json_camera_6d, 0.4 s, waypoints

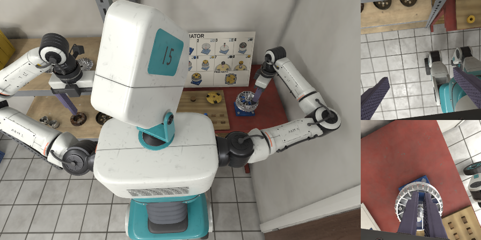R 378 -110 1010, 2 55 83, -56 70 -45, 11. L -312 -37 729, 2 55 83, 100 -5 0, 128. Base. Camera 912, -2 -55 -83
{"right": {"position": [0.378, -0.110, 1.010], "rotation": [0.828, 0.455, -0.327, -0.560, 0.698, -0.446], "gripper": 0.011}, "left": {"position": [-0.312, -0.037, 0.729], "rotation": [-0.042, -0.833, 0.552, 0.999, -0.048, 0.004], "gripper": 0.128}, "base": [0.000, 0.000, 0.000]}

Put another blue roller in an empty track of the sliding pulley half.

{"right": {"position": [0.376, -0.108, 1.013], "rotation": [0.827, 0.457, -0.328, -0.562, 0.697, -0.445], "gripper": 0.000}, "left": {"position": [-0.312, -0.037, 0.729], "rotation": [-0.042, -0.833, 0.551, 0.999, -0.048, 0.004], "gripper": 0.128}, "base": [0.000, 0.000, 0.000]}
